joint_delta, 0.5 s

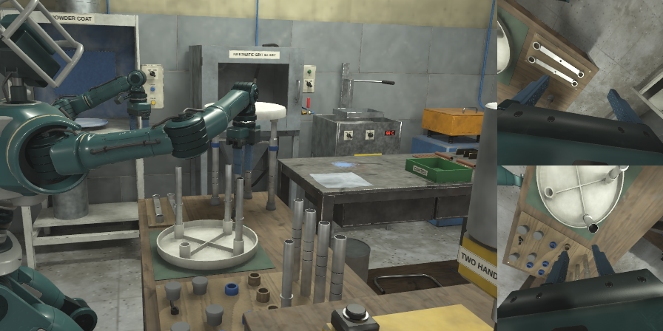R joints 104 44 -89 76 -83 103 -80, 535 -285 289, 0 0 -100, 92 40 0, 44. L joints 89 53 -64 88 88 -115 34, 485 332 293, 0 0 -100, 0 100 0, 110. Torso joints 304. Base. Camera -176 -1268 607, 58 78 -25, 81 -59 2

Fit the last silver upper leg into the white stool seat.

R506646509546480527399500 B500500500
